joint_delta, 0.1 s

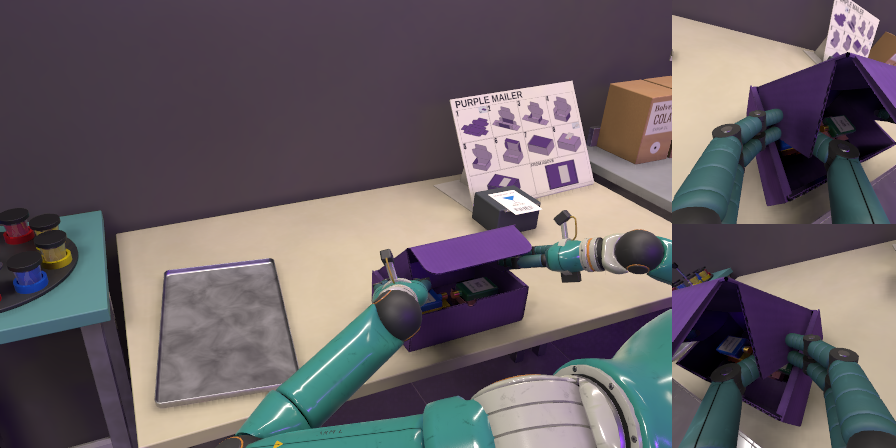R joints 52 57 -27 128 30 -51 145, 571 -111 107, 76 50 -41, 41 -87 -28, 2, tips 0 -9 145, 12 10 146, -12 11 147. L joints 55 61 -33 129 -156 51 -24, 571 114 106, 79 -46 -41, -37 -89 28, 5, tips 0 12 146, 12 -9 147, -12 -10 147. Torso joints 380. Base. Camera -204 536 713, 82 -31 -48, -36 -93 -1

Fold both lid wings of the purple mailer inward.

R504503498493514508495498t500512494i500494499m500487495 L503501497491509491495501t500500500i500499499m500499500 B500500500
